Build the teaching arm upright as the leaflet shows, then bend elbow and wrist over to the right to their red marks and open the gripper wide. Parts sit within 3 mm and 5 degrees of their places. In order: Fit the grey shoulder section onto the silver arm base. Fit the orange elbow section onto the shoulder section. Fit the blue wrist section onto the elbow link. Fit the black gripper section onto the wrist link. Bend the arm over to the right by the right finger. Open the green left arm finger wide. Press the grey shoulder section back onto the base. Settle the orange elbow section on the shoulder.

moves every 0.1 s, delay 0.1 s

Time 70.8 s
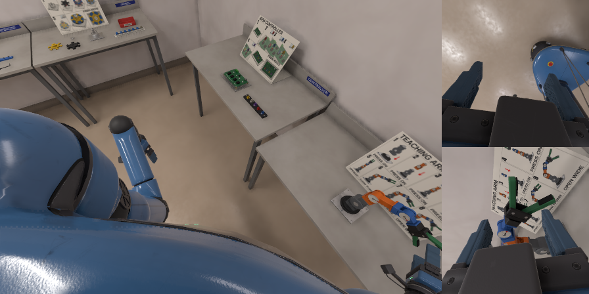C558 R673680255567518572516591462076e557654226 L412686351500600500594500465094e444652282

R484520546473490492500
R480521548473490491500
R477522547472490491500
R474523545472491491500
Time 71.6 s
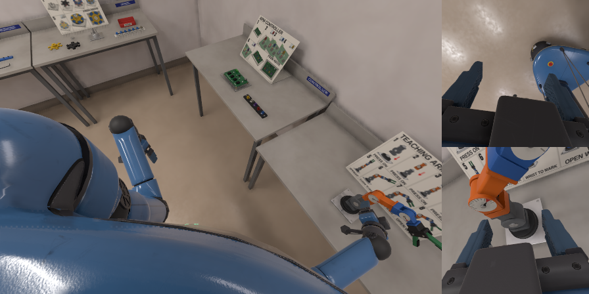C558 R656699292561558554547529416076e550654225 L412686351500600500594500465094e444652282

R504503525485501486500
R513503526490501487500
R517506524494500491500
R518509517497500496500
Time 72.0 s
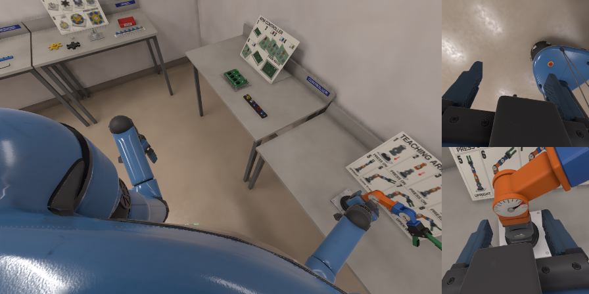C558 R660701303573554542549502413076e555654228 L412686351500600500594500465094e444652282

R517510510
R513509506500500500500
R508506504
R504504503
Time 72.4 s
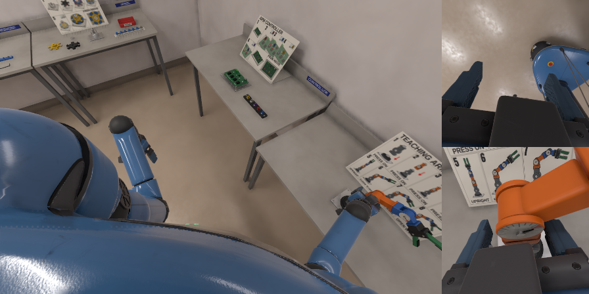C558 R666705308574553541549500413076e562653234 L412686350500600500594500465094e444652282

R502501502
R501500501
hold
hold
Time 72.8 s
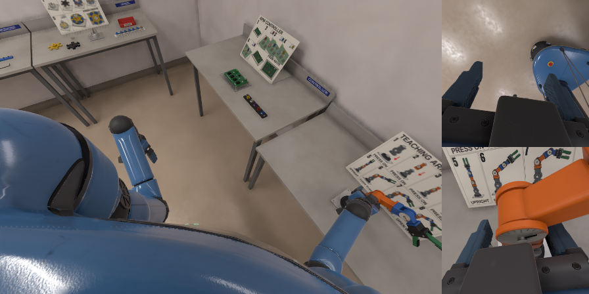C558 R667706309574553541549500413076e564653235 L412686350500600500594500465094e444652282

R500500500500500500460
R500500500500500500460
R500500500500500500460
R500500500500500500460
R499500500500500500460
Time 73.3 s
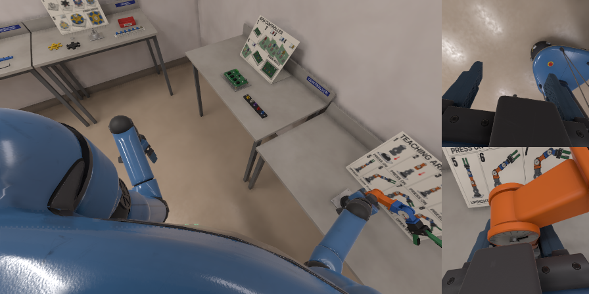C558 R667706309574553541549500413048e564653236 L412686351500600500594500465094e444652282

R499500500500500500490
R500500500500500500490
R500502499500500500490
R501504499
R501505499
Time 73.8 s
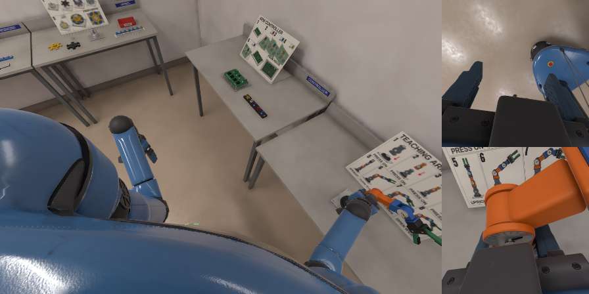C558 R667706309574553542549500413048e564653235 L412686351500600500594500465094e444652282

R500506499
R500506499
hold
hold
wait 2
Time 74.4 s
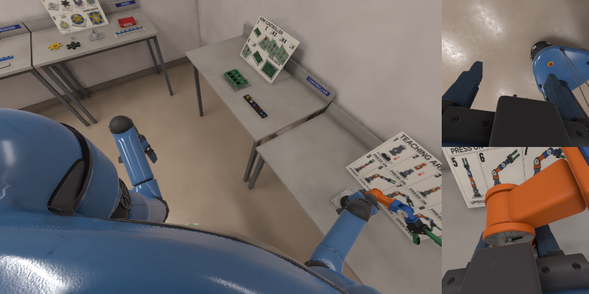C558 R668706309574553542549500413048e565653236 L412686351500600500594500465094e445652282

R500501499
R500498499
R499497499
hold
hold
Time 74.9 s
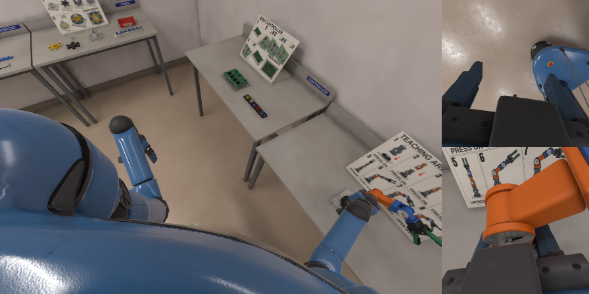C558 R667706308574553542549500413048e563653235 L412686350500600500594500465094e444652281

R500497499499500500522
hold
hold
hold
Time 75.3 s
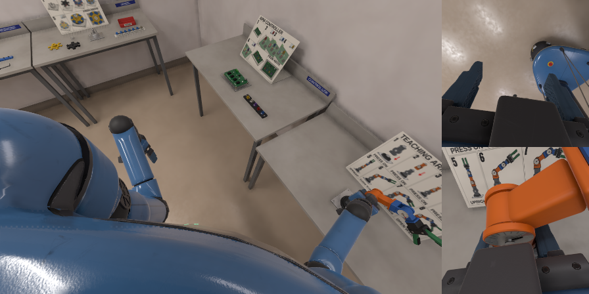C558 R667706308574553542549500413052e564653235 L412686350500600500594500465094e444652282

hold
hold
R499499500
R497497498
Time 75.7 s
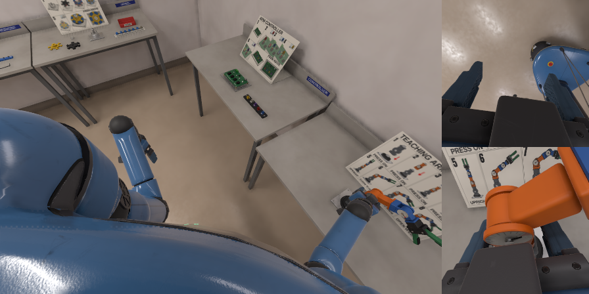C558 R667705308574553541549500413070e564653235 L412686351500600500594500465094e444652282

R493495496
R486491492
R479487487
R474481484
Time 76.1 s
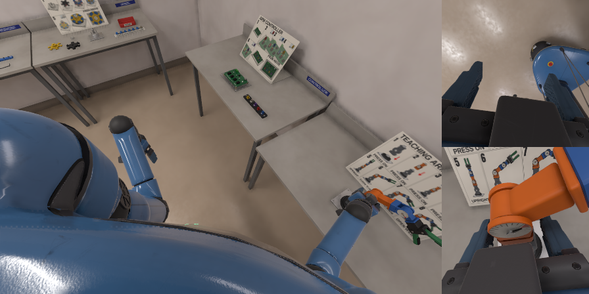C558 R663703306574553541549500413070e560654232 L412686350500600500594500465094e444652282

R470478484
R472479486
R478482487
R485488491
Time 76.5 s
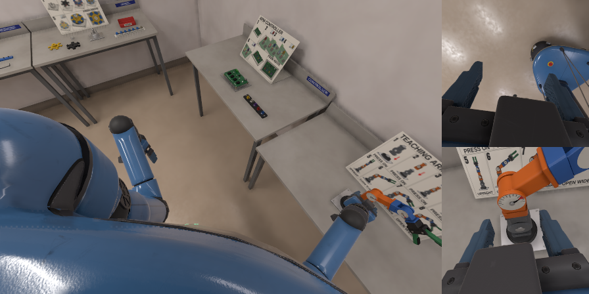C558 R651695300574553541549500413070e549654223 L412686351500600500594500465094e444652282

R491493495
R496497498
hold
hold
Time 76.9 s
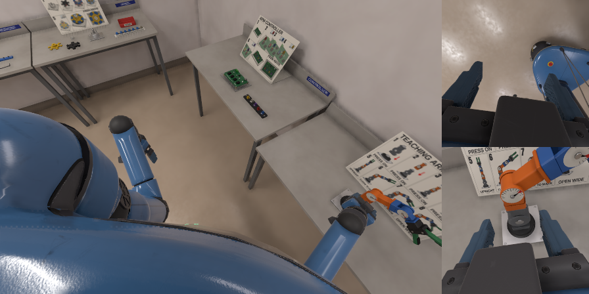C558 R647691297574553541549500413070e545654219 L412686351500600500594500465094e444652282

hold
hold
hold
hold
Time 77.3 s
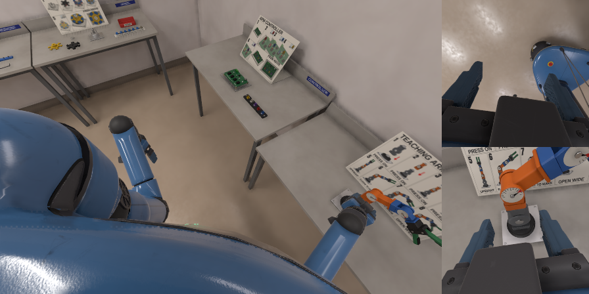C558 R647691297574553541549500413070e545654219 L412686351500600500594500465094e444652282

hold
hold
hold
hold
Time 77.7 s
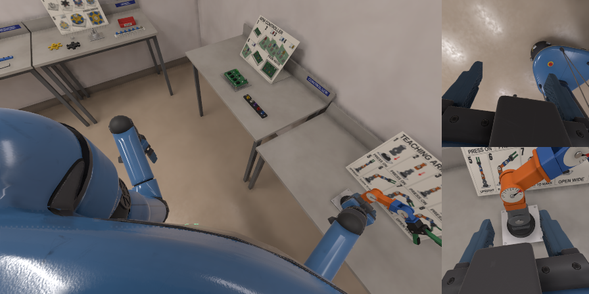C558 R647691297574553541549500413070e545654219 L412686351500600500594500465094e444652282

done
